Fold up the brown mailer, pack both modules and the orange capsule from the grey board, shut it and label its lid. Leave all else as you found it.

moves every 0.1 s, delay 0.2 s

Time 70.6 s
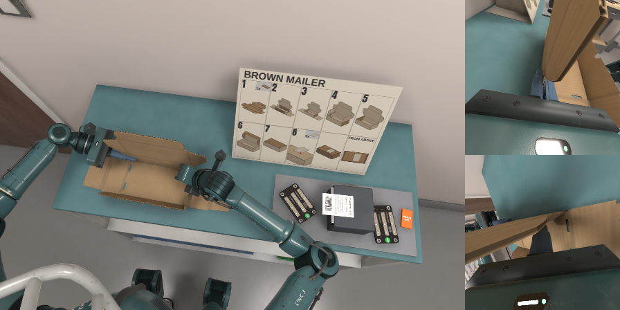C567 R460719324441571537573567488002e554696261 L426724338591540485484500401003e344693279

R508486482513510479500
R507495482514511474500
R508496483515512472500
R508499483516510472500e471486530
R507502483515507472500e470475532
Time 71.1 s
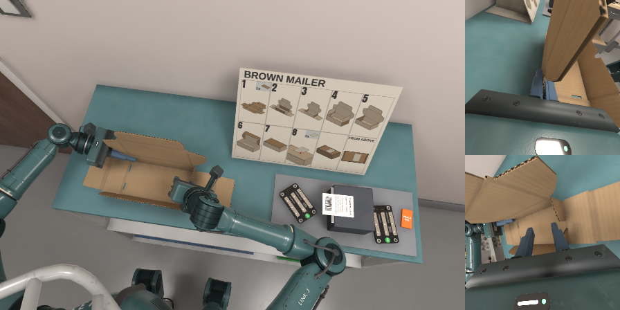C567 R465708314470574561588545488043e551690268 L426724338591540485484500401003e344693279

R505505485513505474500e469468532
R504506488511504477500e468467529
R503506491508502483500e474479519
R503504495505501489500e482487511
R501502497501501494500
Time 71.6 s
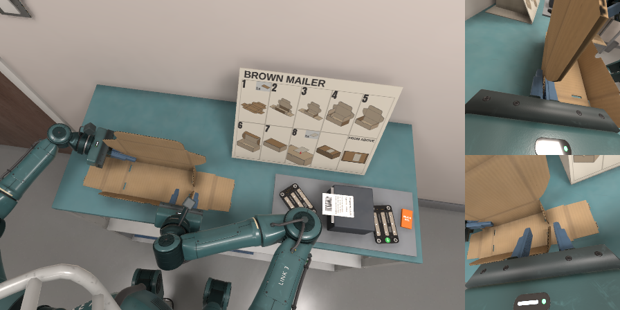C567 R468710307508560579599507484044e536677282 L426724338591540485484500401003e344693279

hold
R500500500
hold
hold
hold
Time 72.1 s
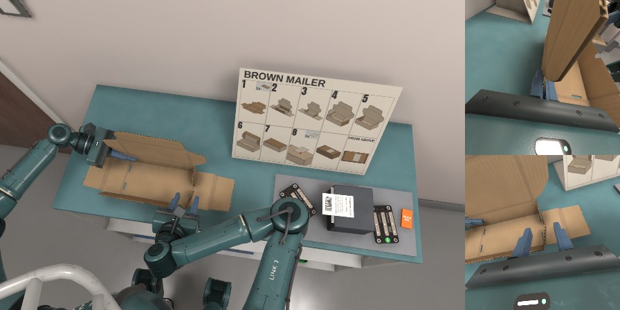C567 R469711306514558581599500484044e533675284 L426724338591540485484500401003e344693279

R502518506500500500510e501492501
R505534513e502483503
R506538517e498481504
R504531518500500501497e495484504
R502518517e495483504
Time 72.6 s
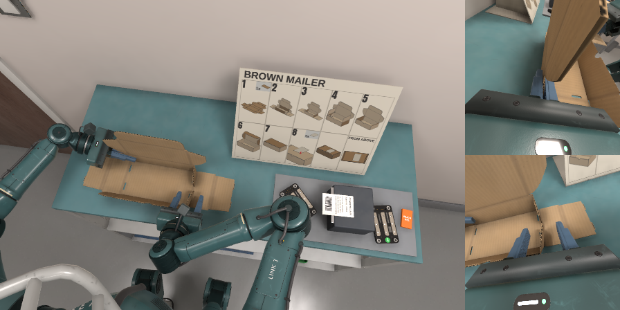C567 R470722310514557581599499483054e533670285 L426724338591540485484500401003e344693279

R502507516500499500488e494479504
R501497517 Le499498501
R500494518500500500478
R500495518
R499498515500501500470
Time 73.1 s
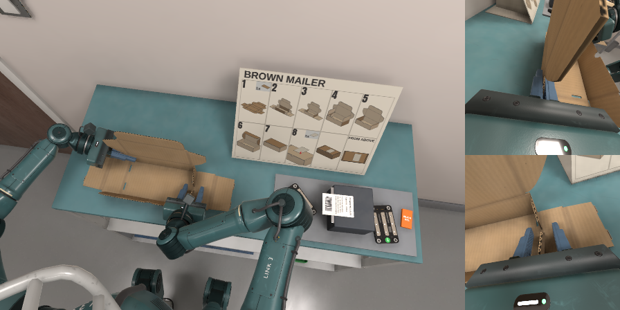C567 R471725319513557581599500484030e531662286 L426724338591540485484500401003e344692279

R498499510
R498500505
hold
hold
R501501501
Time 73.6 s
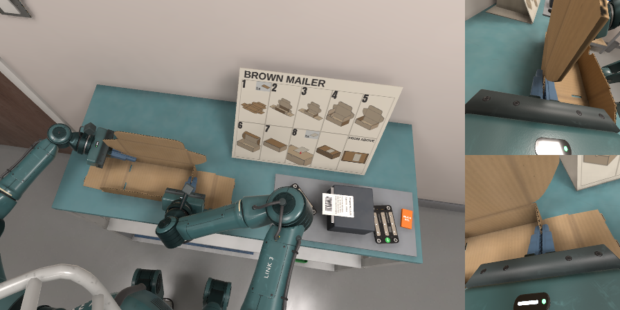C567 R470724323512557581599501484002e531661286 L426724338591540485484500401003e344693279

R501502501
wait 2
L500499500500500499516
L496497501500500497500
L480489504
L462483507
L451479509
L454481509503502500482
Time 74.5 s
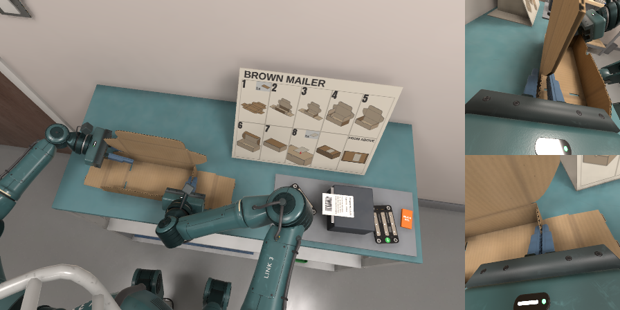C567 R470724323513557581599501484002e531661286 L420721339592537485484500401019e342691278

L470491508516507503500
L487501507531512505500
L497505507539515507500e498494502
L498506508541516507500e497495500
L498506509540516507500e496496498
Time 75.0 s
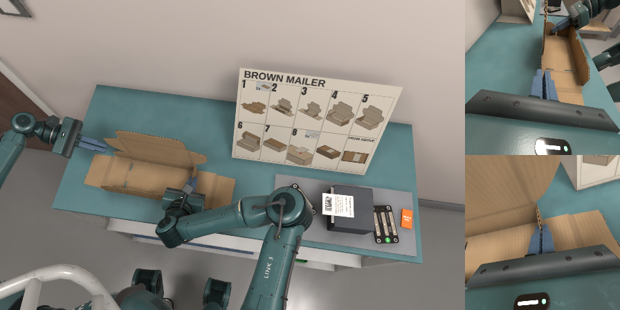C567 R470724323513557581599501484002e531661286 L404716343588546487472527408000e339687277

L498506509540516507500
L498505510541516507500
L498504510541516507500
L498504510541516507500
L501505509539515507500
